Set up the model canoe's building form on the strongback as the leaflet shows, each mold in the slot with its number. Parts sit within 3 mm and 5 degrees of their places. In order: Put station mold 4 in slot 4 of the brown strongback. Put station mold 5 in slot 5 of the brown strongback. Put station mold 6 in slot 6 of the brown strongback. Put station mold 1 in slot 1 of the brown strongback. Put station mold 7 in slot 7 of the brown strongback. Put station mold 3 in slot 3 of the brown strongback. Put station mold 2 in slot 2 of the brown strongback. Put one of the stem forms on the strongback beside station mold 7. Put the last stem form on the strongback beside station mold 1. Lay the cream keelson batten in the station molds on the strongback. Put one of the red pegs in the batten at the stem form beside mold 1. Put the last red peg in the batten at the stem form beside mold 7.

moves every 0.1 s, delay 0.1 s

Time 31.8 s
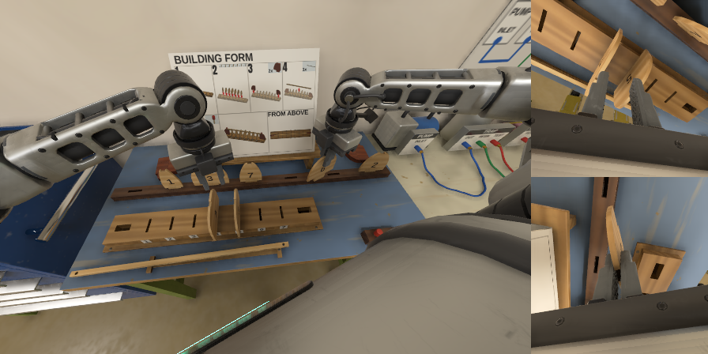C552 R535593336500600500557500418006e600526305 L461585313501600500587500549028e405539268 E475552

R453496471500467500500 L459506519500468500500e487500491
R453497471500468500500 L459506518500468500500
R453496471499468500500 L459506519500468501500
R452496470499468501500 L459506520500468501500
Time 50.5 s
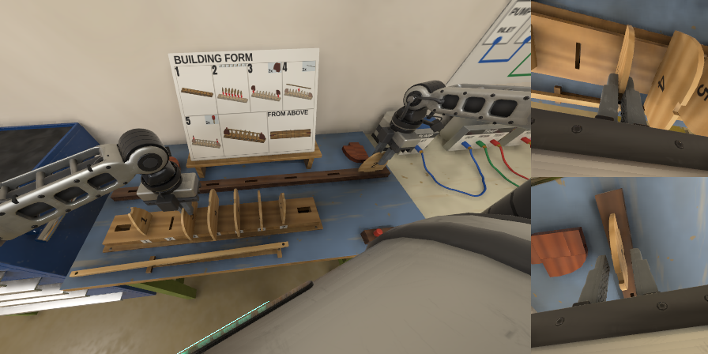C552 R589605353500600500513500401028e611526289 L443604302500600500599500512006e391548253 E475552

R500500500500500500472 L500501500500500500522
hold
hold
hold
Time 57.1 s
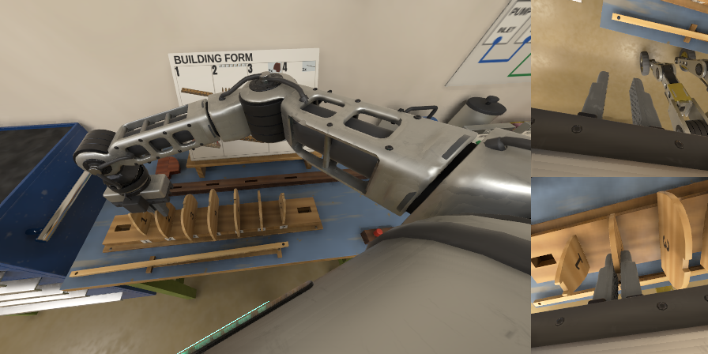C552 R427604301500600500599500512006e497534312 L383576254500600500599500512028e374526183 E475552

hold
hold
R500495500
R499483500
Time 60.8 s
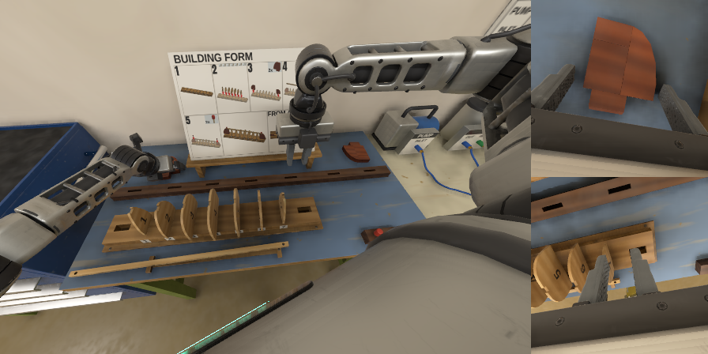C552 R515581327500600500599500512028e586521317 L403621354487582556597500523104e399559254 E475552

L500500500500500500460
R500500501 L500500500500500500490
R498499500500500501512 L500498500500500500490
R489494498497496505500 L500489500500500500490e495492500
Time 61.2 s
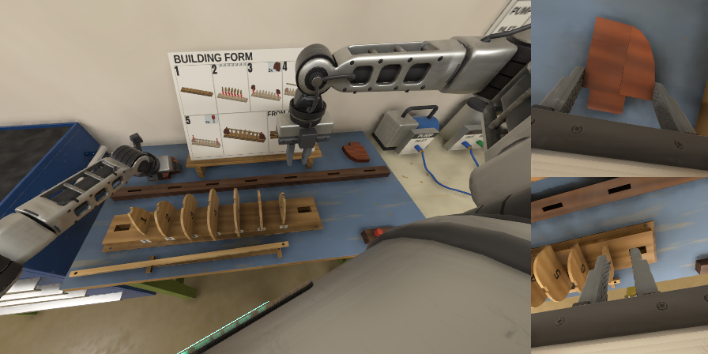C552 R515581327500600500599500512028e586521317 L403621354487582556597500523081e399560254 E475552

R479489496494492510500 L500478500
R466483494491487515500 L500467499
R457479491488483520500 L500462495501502500500
R454476489487482522500 L502462482506511499500
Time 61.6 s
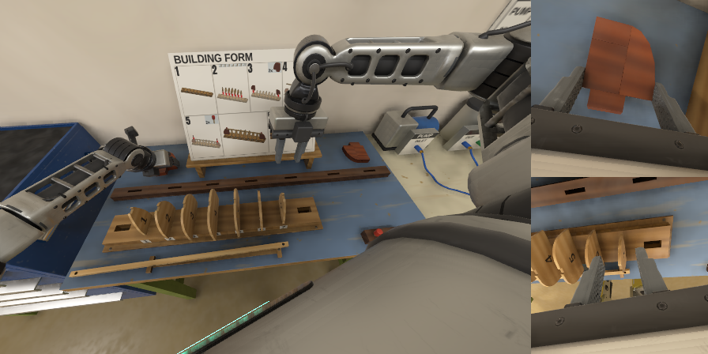C552 R506577326487599491596515523040e584521318 L403613354487582556597500523081e395556253 E475552

R454474489487482522500 L506467466512520498500
R453472489486482522500 L510470455515526497500
R453472489486481523500 L516473453516528497500e467487438
R456476490487482522500 L525476456516529497500
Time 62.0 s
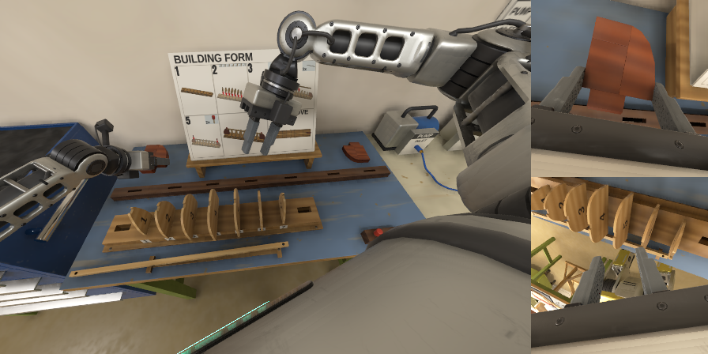C552 R483564320461583460573555541040e573525324 L407596338508571570600496492081e378551228 E475552

R460482491488484519500 L535479459516529497500
R472496491493490512500 L542481464516528497500
R484511489498497505500e491507502 L546483469515526497500
R493513491 L549484472515525497500e501507485
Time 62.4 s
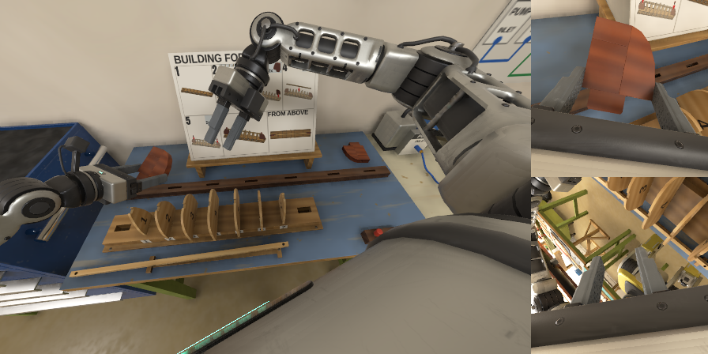C552 R469559316454566441550574544040e563530327 L420588323538555575590499456081e374547215 E475552

R498507496 L551484472516526497500e506520487
L551484472515526497500
L550483472515526497500
L544485475514523498500
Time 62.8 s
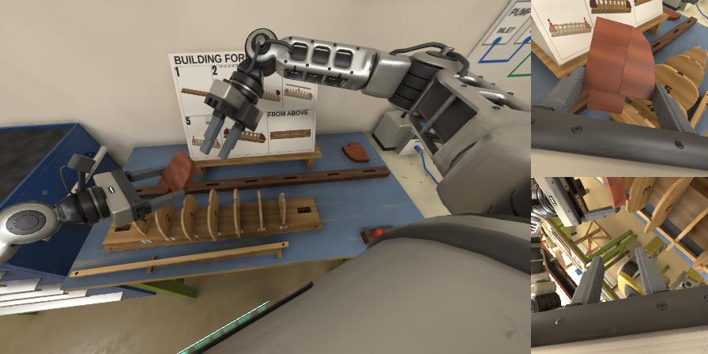C552 R467562314453566441549575544040e563531327 L442582311567537565567509426081e376553210 E475552

L532489481511517498500
L520494488506510499500
L509498495
L502499499501501500500
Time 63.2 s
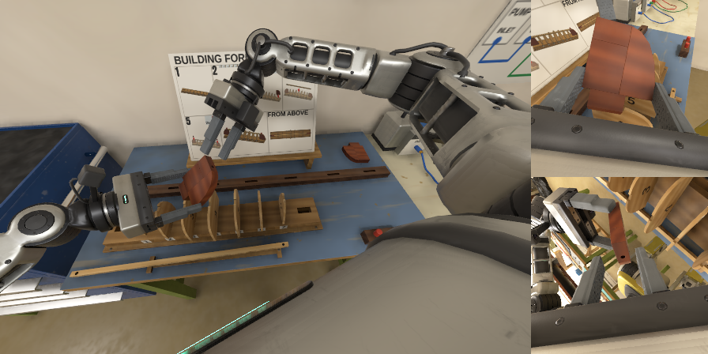C552 R467563314453566441549575544040e563531327 L456577303583526550546520414081e379560210 E475552

hold
hold
R496508493500500501500
R492515485
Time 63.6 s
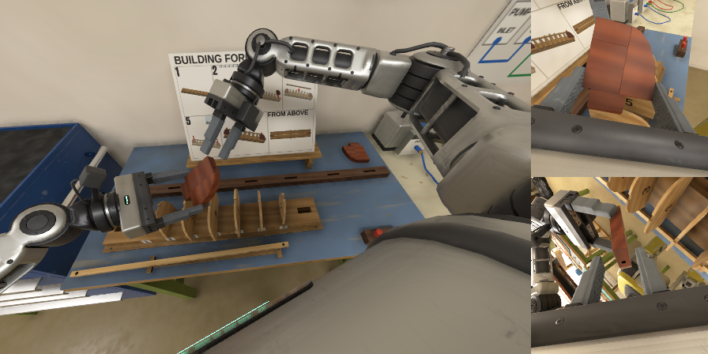C552 R467562314453566441549575544040e563531327 L457577302583526549545521413081e379560210 E475552

R490517483
R490514487
R494509493
R498503498500500501460
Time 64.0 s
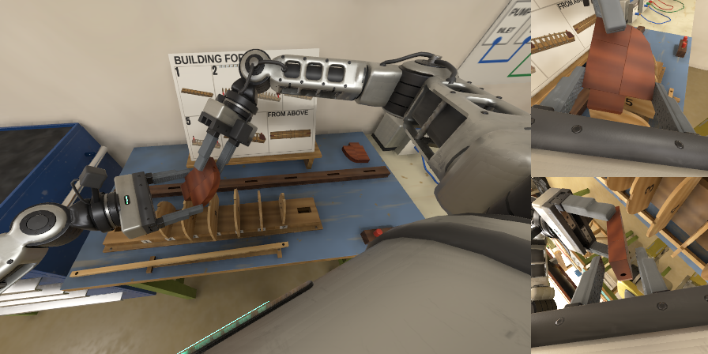C552 R463569308452565441549575544040e561534327 L457577302583526550545521413081e379560210 E475552

hold
hold
hold
L500500500500500499523
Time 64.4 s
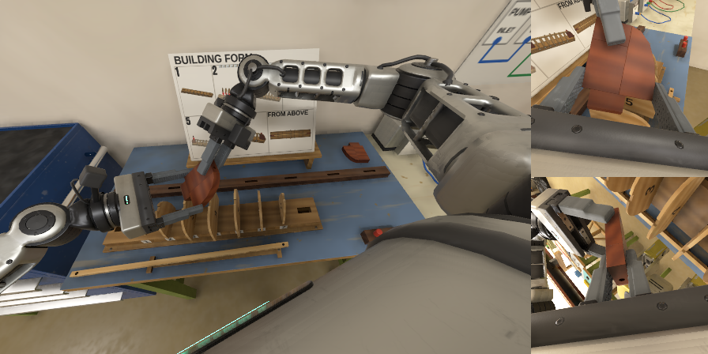C552 R463570307452565441548576544018e560535327 L457577302583526550545521413081e379560210 E475552

hold
hold
hold
L499500499
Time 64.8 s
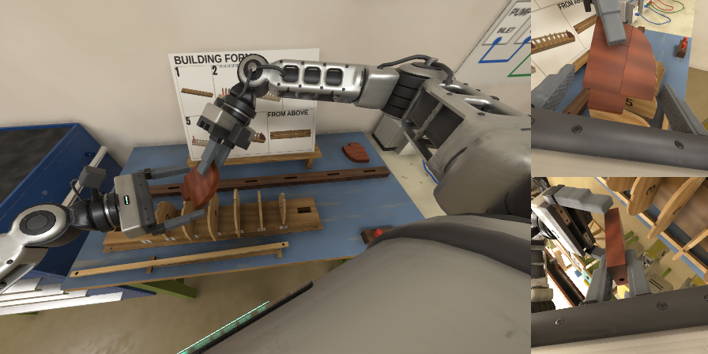C552 R463570307452565441548576544018e560535327 L457577302583525550545521413104e379560210 E475552

L490497495
R501499500 L481493489
R506491502501498499500 L478491486
R514485502503495497500 L479491486499501502500
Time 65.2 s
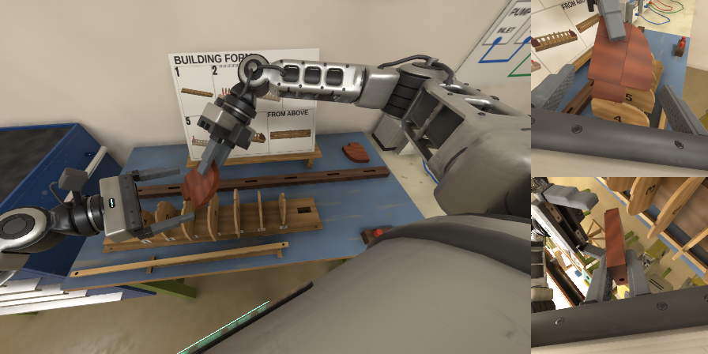C552 R463569307452565441548576544018e561535327 L451575299583525550546521413104e378559206 E475552

R529492494508488492500 L486496491494501510500e489476496
R543504484514480487500 L494502496489501519500e488471512
R550509481517476485500 L497509498486500524500
R553509483517475485500 L497514498485500526500
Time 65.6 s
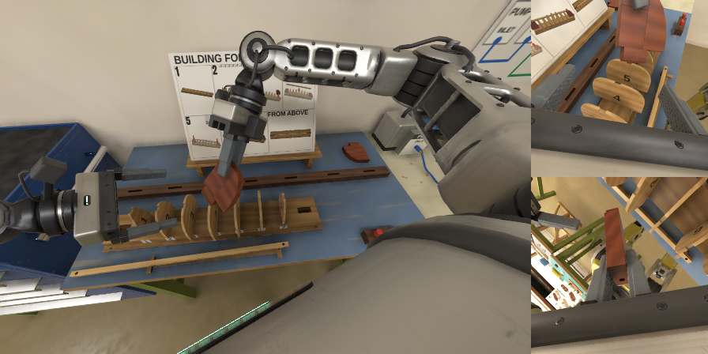C552 R480568303479582446544557569018e564527327 L446575295574551543540518410104e373547207 E475552

R552509490517474484500e504483499 L496516497484500527500
R551509497517474484500e501483500 L495515497484499528500
R550509506517474484500e501487499 L493514497484499528500
R549510514518475484500e502490498 L493513497484500528500
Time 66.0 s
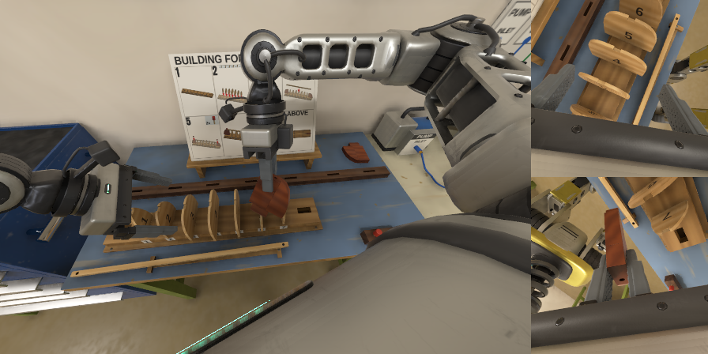C552 R500572301512593465525531591018e565523327 L444581294550581529535512407104e373544218 E475552

R548510520518475484500 L493513497484500528500e514490550
R544512523517476485500 L493510497485500527500e519485549
R534526518512482488500e504498499 L494508496487500524500
R523540511507489492500e499503500 L495507496489500518500
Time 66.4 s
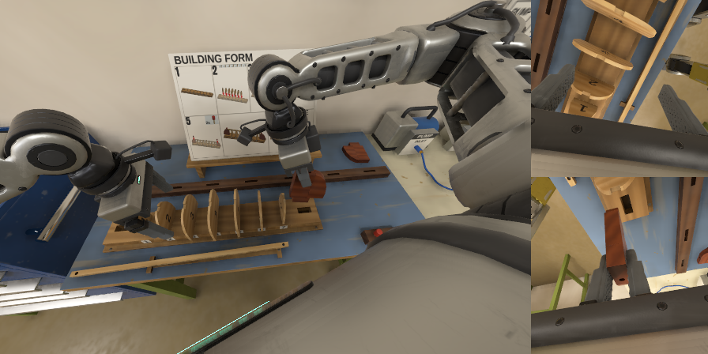C552 R521579310541591500493503600018e568519326 L441586293509599506531503405104e381537243 E475551

R511540506504494497500e495504501 L497503498494500510500
R503533502e495508502 L499501499
R500523501
R499516500
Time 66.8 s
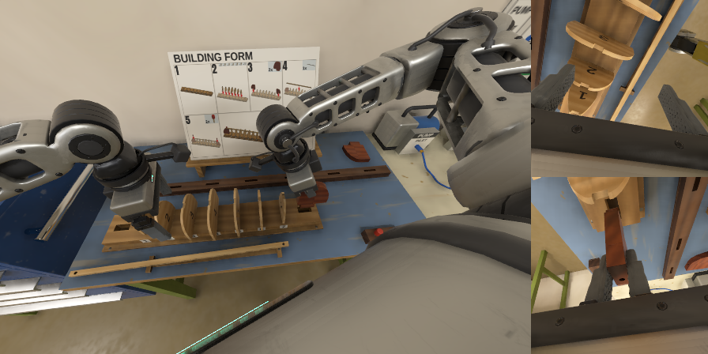C552 R524592312543590505488500599018e566520326 L440586292500600500531500405104e383536248 E475552

R499508500
R500502500
hold
hold
R500500500
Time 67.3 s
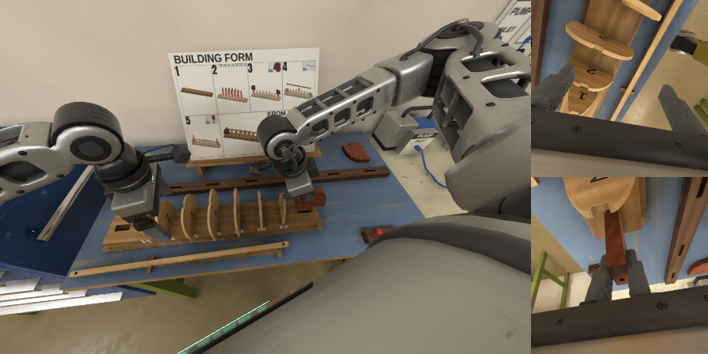C552 R523596312543590506488500599018e566523327 L440586292500600500531500405104e383536248 E475552

R500502500500500499500
R501503500
R501504500
R501505500
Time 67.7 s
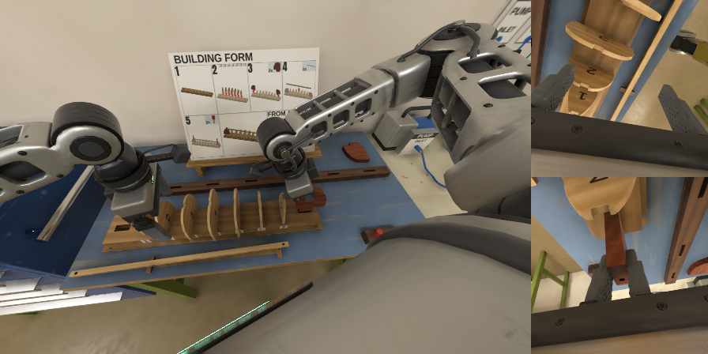C552 R524597312544590506488500599018e565523327 L440586292500600500531500405104e383536248 E475552

R500505500
R500505500
R500505500
R501505500
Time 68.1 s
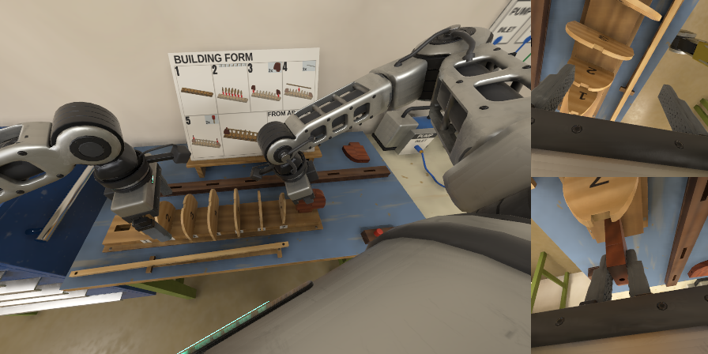C552 R524599312543590506488500599018e565524327 L440586292500600500531500405104e383536248 E475552

R501505500
R501505500
R500505500
R500505500
